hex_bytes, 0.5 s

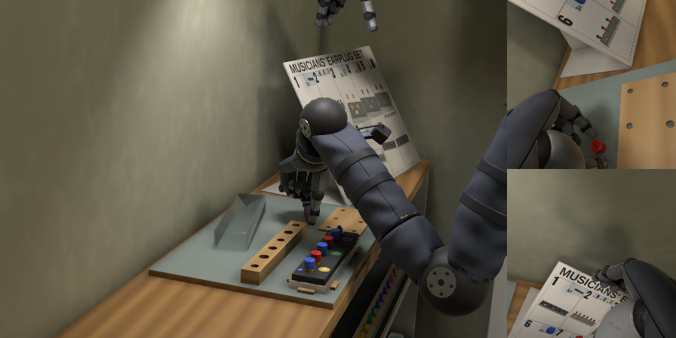R 174 102 1406, 0 100 0, -74 0 68, 96, tips 15 -12 123, 21 106 124, 4 106 125, -13 107 122, -28 104 102. L 110 420 1244, -1 100 5, 16 5 -99, 11, tips 15 -29 124, 15 -65 126, 7 -44 74, -10 -40 66, -21 -39 60. Camera 446, 1 27 96, 100 -3 0

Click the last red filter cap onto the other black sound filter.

800800800800800800000800800800800800800800800800800800800800800800800800800800800800FFF8007CD7F080C8467F7800800800800800800800800800
